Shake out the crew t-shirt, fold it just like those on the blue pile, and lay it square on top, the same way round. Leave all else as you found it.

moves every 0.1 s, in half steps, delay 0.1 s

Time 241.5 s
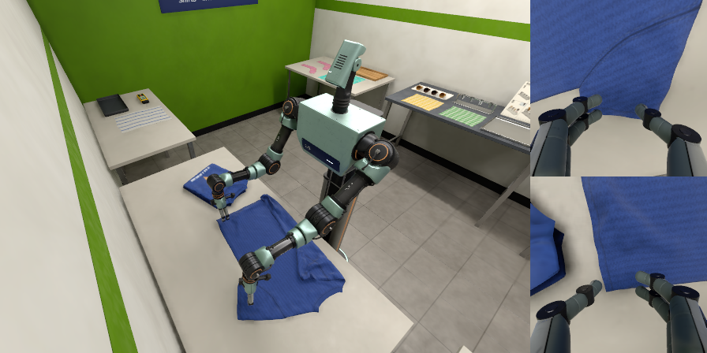C542 R439760459501600500552499414045t500468646i512531647m488531647e504707506 L480760357491600501511502401045t500531646i512469647m488469647e552687398

R495500494500494503500 L493498500496508502500
hold
hold
hold
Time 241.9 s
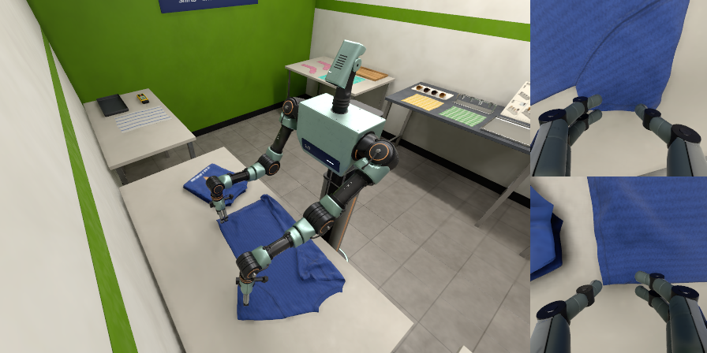C542 R438760458500600500554500416045t500468646i512530647m488531647e504706505 L479760357490599499508500400045t500531646i512469647m488469647e552686398

hold
L504498501
L504496501
hold
hold
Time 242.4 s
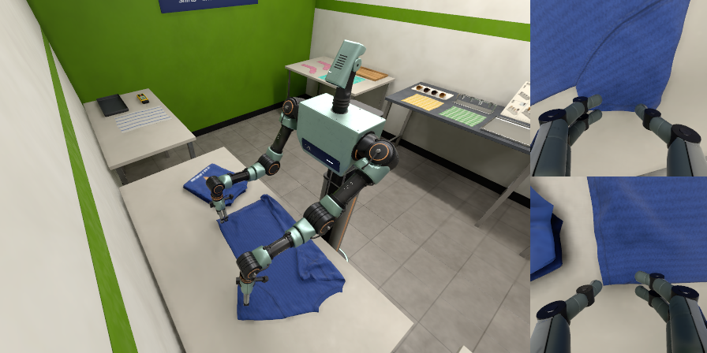C542 R438760458500600500554500416045t500468646i512530647m488531647e504706505 L479760357490599499508500400045t500531646i512469647m488469647e552687398

hold
R503502500 L503502502
R503514500e497512498 L503514502e495508496
R502528501e497528498 L503528500e495524496
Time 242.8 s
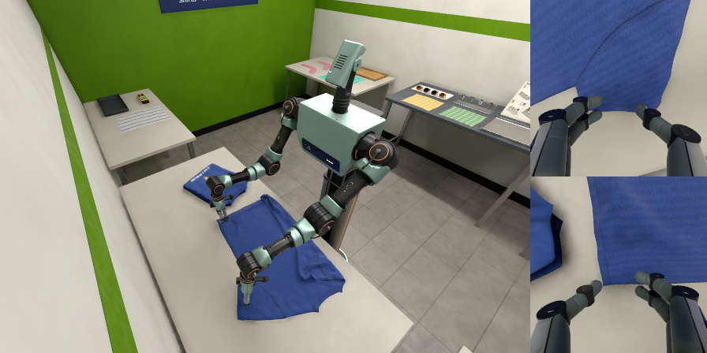C542 R438761458500600500554500416045t500468646i512530647m488531647e504707505 L479762357490599499508500400045t500531646i512469647m488469647e552687398

R502534501e497538498 L503534500e497536498
R502526501e497530498 L502526501e497528498
Le497510498
L503500502
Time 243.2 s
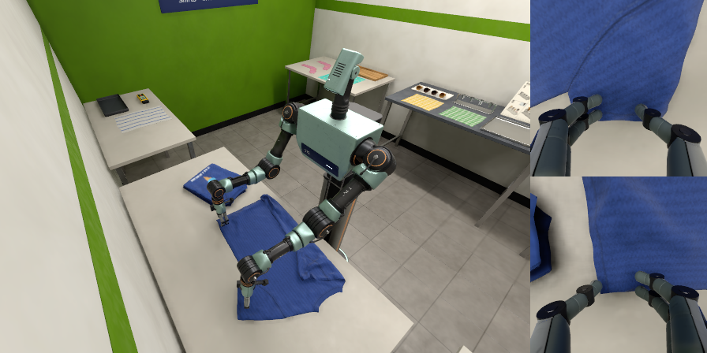C542 R438767458500600500554500416045t500468646i512530647m488531647e504713505 L479767357490599499508500400045t500531646i512469647m488469647e552694398

hold
R502500501
hold
L500498500
